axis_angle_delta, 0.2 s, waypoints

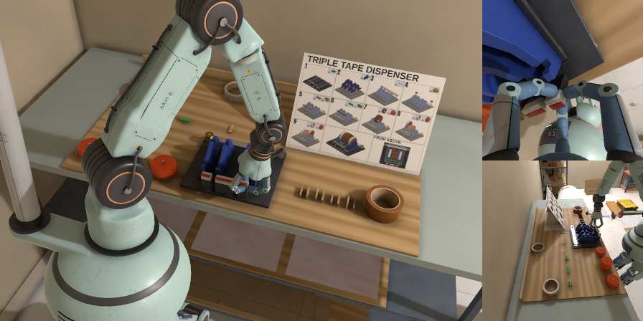R 259 -202 60, -1 21 -98, -91 -40 -7, 11, tips 0 -18 131, 9 5 130, -11 6 131. Base. Camera -612 -445 1035, 69 21 -69, 32 -95 3

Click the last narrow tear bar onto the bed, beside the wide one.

position: -0.1 0.1 -0.1; rotation: 0.77 0.54 0.33 0.1; gripper: 0.1; thumb: 0.0 0.8 -0.5; index: -0.2 0.0 0.0; middle: 0.8 -1.0 -0.8
